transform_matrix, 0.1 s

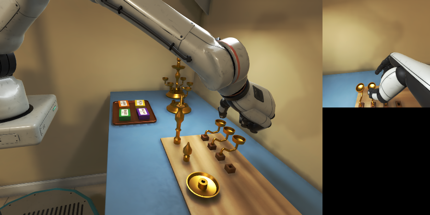R 793 -248 151, 21 62 -76, 93 -36 -4, 36, tips 21 27 176, 21 107 178, 9 62 105, -14 57 94, -31 55 84. Base. Camera 393 -678 392, 29 87 -39, 95 -30 5
matrix: 0.296 0.933 0.207 0.793 0.698 -0.358 0.620 -0.248 0.653 -0.039 -0.757 0.151; gripper: 0.036; thumb: 0.021 0.027 0.176; index: 0.021 0.107 0.178; middle: 0.009 0.062 0.105; ring: -0.014 0.057 0.094; little: -0.031 0.055 0.084
base: 0.000 0.000 0.000

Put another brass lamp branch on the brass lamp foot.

matrix: 0.357 0.899 0.252 0.786 0.684 -0.436 0.585 -0.291 0.636 -0.036 -0.771 0.149; index: 0.021 0.106 0.178; little: -0.030 0.055 0.084
